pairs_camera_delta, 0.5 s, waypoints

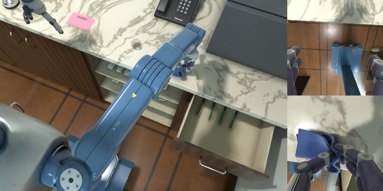R 178 -129 1093, -1 39 92, 99 16 -6, 0, tips 0 -8 146, 12 5 147, -12 7 148. L -404 -289 978, 0 40 92, 92 36 -15, 126, tips 0 75 145, 12 -74 147, -12 -74 147. Camera 1208, 0 -39 -92

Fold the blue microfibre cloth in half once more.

R: position x=+10 y=+6 z=+10 rotation rx=+3.2 ry=-5.6 rz=+5.0 thumb thumb_x=+0 thumb_y=+34 thumb_z=-23 index index_x=+0 index_y=-27 index_z=-16 middle middle_x=+0 middle_y=-28 middle_z=-17 | L: position x=+0 y=+0 z=+0 rotation rx=+0.1 ry=+0.0 rz=+0.0
